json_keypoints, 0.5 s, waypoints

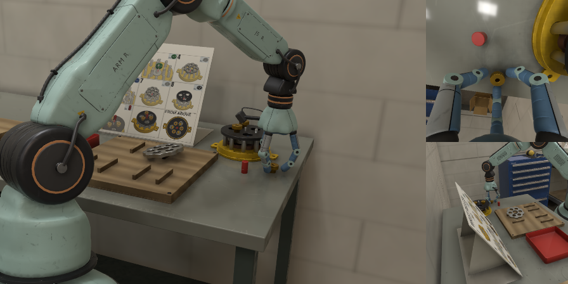R 343 -426 20, 0 0 -100, 78 -63 0, 37, tips 0 -26 146, 23 13 146, -23 13 147. Base. Camera -703 -244 409, 95 -3 -31, -1 -100 6
{"arm": {"points": [342.5, -425.8, 140.5, 320.6, -407.8, 20.4, 365.0, -443.3, 20.5], "thumb": [0.0, -26.1, 146.2], "index": [23.2, 13.5, 146.5], "middle": [-22.8, 13.0, 146.7]}, "base": [0.0, 0.0, 0.000]}

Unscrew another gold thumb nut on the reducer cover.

{"arm": {"points": [346.0, -423.4, 188.5, 327.6, -407.6, 68.5, 365.3, -438.8, 68.6], "thumb": [0.0, -24.2, 145.7], "index": [20.2, 12.0, 145.5], "middle": [-19.5, 11.5, 145.7]}, "base": [-0.1, -0.1, 0.000]}
